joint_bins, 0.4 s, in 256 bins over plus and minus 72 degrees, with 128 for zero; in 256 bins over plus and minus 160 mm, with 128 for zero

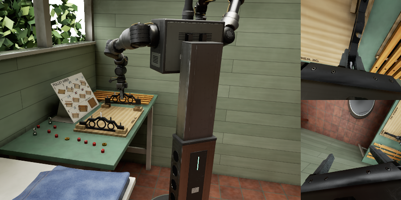R joints -21 146 38 117 -63 45 158, 431 -317 562, 0 0 -100, 0 100 0, 110. L joints 75 13 -109 49 -63 7 7, 611 207 94, -4 -5 -100, 84 -54 0, 16. Torso joints 935. Base. Camera -1154 687 642, 89 -36 -30, -37 -93 3

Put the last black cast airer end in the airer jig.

128 128 128 128 128 128 128 255 126 128 128 127 130 127 128 1 128 128 128 128
